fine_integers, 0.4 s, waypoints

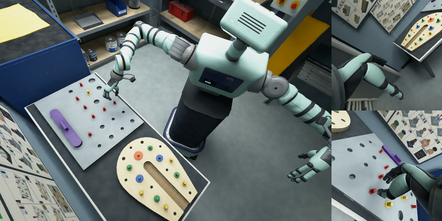R 334 -504 99, 0 1 -100, 90 -43 0, 27, tips 13 19 104, 17 59 106, 4 59 105. L 459 306 323, 0 0 -100, -91 42 0, 81, tips 13 10 103, 18 -89 104, 3 -90 105. Base. Camera 743 -134 794, -54 -8 -84, -34 93 13
33372,-50414,9934,-26540,-16723,-56,2738,1294,1936,10413,1738,5947,10557,355,5921,10508,45921,30551,32256,16873,-26467,-2,8060,1272,1032,10331,1782,-8903,10426,344,-8952,10525,0,0,0

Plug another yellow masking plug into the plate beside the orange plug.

30377,-57115,8566,-27433,-15257,32,2656,1304,1954,10415,1835,5882,10556,257,5857,10506,45883,30522,32261,16983,-26410,53,8060,1272,1031,10332,1782,-8903,10426,344,-8952,10525,7,88,2
